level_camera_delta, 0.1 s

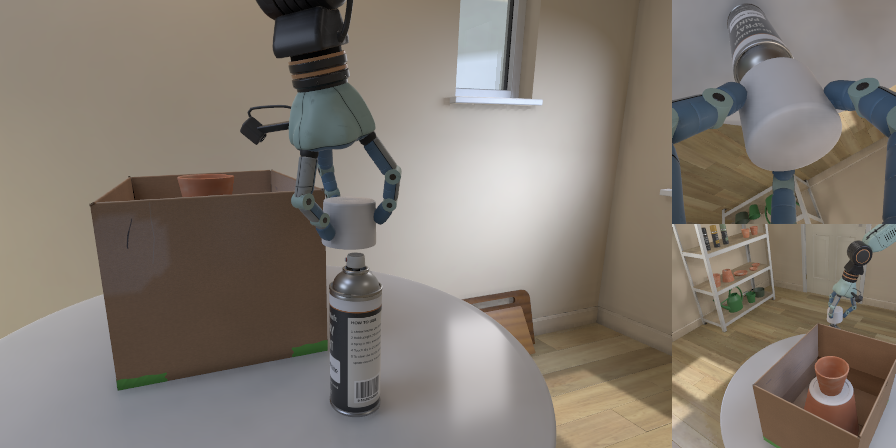R 14 88 472, 18 96 22, 65 -29 70, 58, tips 0 -36 146, 33 19 146, -32 18 146. Camera 337, 0 21 98, 100 0 0

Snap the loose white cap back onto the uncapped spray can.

R500500501500500500485t500516495i480488493m520489493
